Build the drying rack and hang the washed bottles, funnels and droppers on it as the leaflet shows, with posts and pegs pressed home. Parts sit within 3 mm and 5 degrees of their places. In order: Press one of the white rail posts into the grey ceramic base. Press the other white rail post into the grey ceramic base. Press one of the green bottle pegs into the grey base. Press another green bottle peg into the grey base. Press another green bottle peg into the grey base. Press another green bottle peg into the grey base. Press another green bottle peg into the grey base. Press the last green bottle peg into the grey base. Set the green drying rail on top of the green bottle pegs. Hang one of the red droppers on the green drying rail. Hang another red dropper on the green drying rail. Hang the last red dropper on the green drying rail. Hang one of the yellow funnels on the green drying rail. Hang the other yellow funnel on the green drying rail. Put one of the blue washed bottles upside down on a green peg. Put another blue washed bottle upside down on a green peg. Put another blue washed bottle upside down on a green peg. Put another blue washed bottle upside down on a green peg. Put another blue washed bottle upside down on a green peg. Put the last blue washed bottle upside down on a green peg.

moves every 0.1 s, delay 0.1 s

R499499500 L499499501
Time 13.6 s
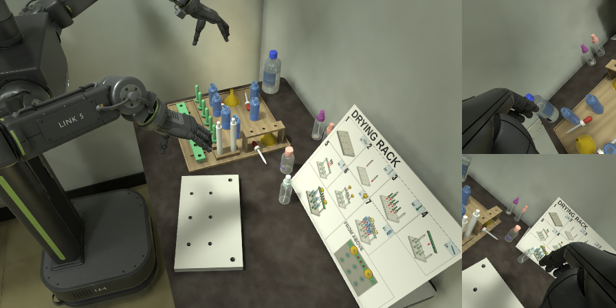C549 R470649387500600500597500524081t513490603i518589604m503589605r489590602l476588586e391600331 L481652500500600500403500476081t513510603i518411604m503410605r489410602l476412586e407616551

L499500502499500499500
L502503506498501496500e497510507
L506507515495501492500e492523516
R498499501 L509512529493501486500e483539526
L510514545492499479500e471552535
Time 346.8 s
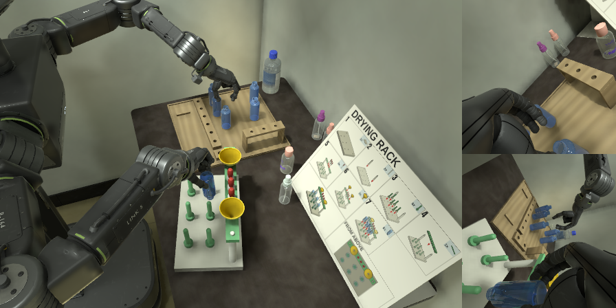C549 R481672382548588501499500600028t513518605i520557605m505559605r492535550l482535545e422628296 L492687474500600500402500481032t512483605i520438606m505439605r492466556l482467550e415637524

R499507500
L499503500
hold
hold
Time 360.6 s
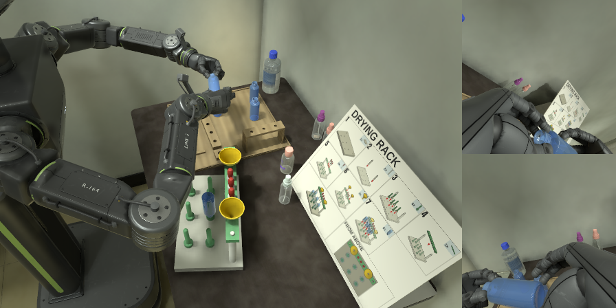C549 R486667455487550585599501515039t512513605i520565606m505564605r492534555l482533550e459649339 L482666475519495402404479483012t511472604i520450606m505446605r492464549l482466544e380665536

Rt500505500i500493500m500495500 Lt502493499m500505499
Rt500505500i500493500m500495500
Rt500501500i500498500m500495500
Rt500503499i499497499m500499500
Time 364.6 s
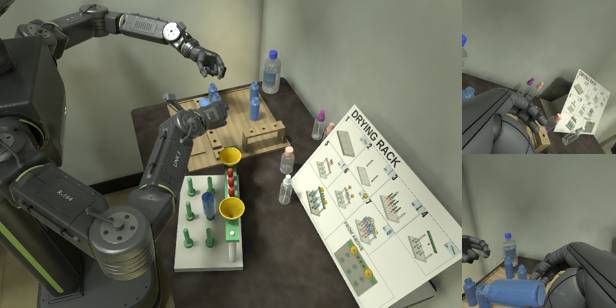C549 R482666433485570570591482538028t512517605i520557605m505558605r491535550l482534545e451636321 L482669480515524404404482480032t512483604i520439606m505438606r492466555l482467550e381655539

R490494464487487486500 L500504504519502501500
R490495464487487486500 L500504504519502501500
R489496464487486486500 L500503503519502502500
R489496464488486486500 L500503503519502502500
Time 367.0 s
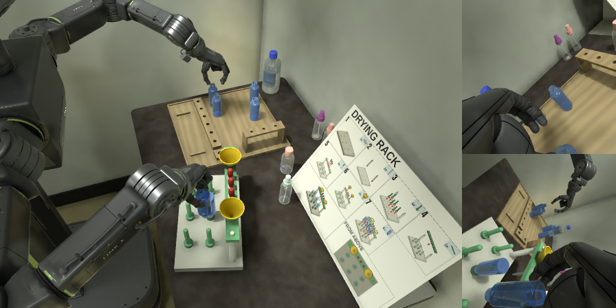C549 R480665364544590502501497600028t512517605i521557606m505558605r491535551l482534546e409636291 L484682489501600494402500481032t512483604i520439606m505438606r492466555l482467550e400638534

R501517495 L499515500505500501500
R501520498 L499516500
R501519500 L499516501
R500515501 L499513501
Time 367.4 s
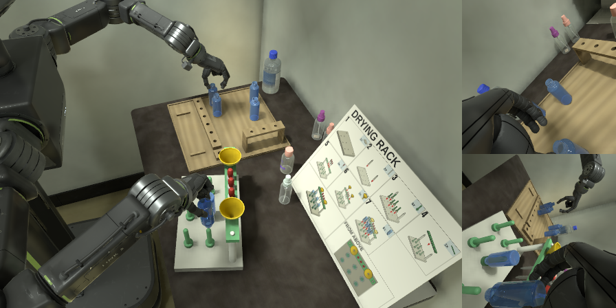C549 R481671362546589501499500600028t512517605i521557606m505558605r491535551l482533546e408637290 L484687489500600500402500481032t512483604i520439606m505438606r492466555l482467550e402639533

R500509501
hold
hold
L499500500
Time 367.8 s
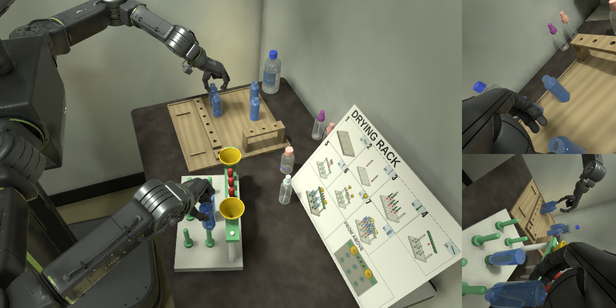C549 R481674362546589500499500600028t512517605i521557606m505558605r491535551l482533546e408637290 L484690489500600500402500481032t512483604i520439606m505438606r492466555l482467550e401641533

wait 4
R498499501 L499499501
hold
L499499502
R499499501
hold
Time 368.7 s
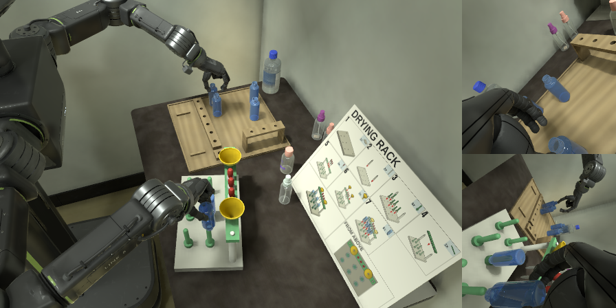C549 R481674362546589500499500600028t512517605i521557606m505558605r491535551l482533546e408637290 L484690490500600500402500481032t512483604i520439606m505438606r492466555l482467550e401641533

Rt502506499
hold
R499500500500500501500 L499500500
R499501500500500502500 L499502500
R500502500501500503500 L499504500
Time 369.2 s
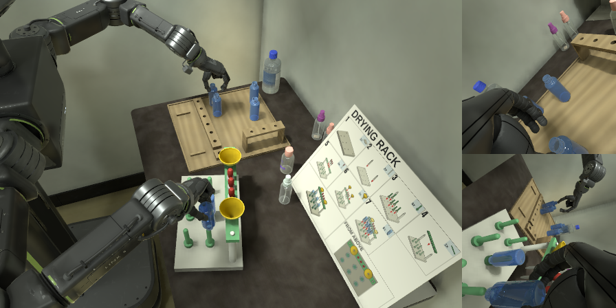C549 R481674363546589501499500600028t513517605i521557606m505558605r491535551l482533546e408637290 L484690490500600500402500481032t512483604i520439606m505438606r492466555l482467550e401641533

R500502501501500503500 L500505500
R499503501501500503500 L500505500
R499505501 L499505500
R499508500 L499505500
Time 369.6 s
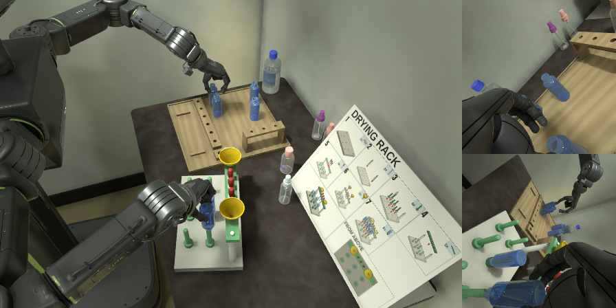C549 R481675363543590501499499600028t513517605i521557606m505558605r491535551l482533546e409637291 L484691490500600500402500481032t512483604i520439606m505438606r492466555l482467550e402642533

R499510500 L499505500
R499513500 L500505501
R499515500 L500504501
R499518500t499506499i499496499m500498499 L499504500
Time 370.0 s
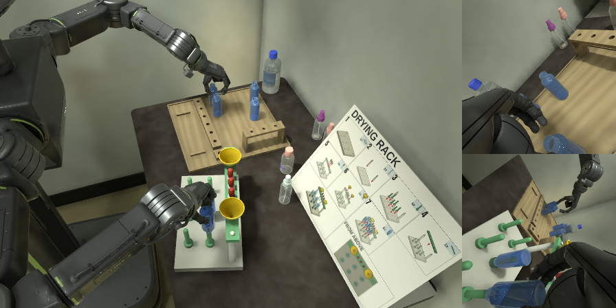C549 R481679363542591502499499600028t513517605i521557606m505558605r491535551l482533546e409637291 L484693490500600500402500481032t512483604i520439606m505438606r492466555l482467550e402643533

R499519500 L499504500
R498521500 L499504500
R498521500 L499504500
R498518500 L499504500
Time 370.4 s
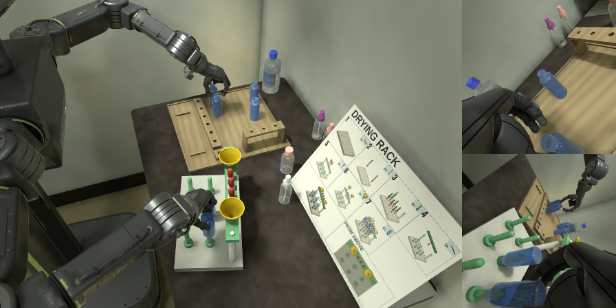C549 R481685362542591502499499600028t512517605i520557606m505558605r491535551l482533546e409638291 L484695490500600500402500481032t512483604i520439606m505438606r492466555l482467550e402643533

R499514500 L499504501
R498511501 L499504501
R499508501 L499504501
R499506501 L498503500
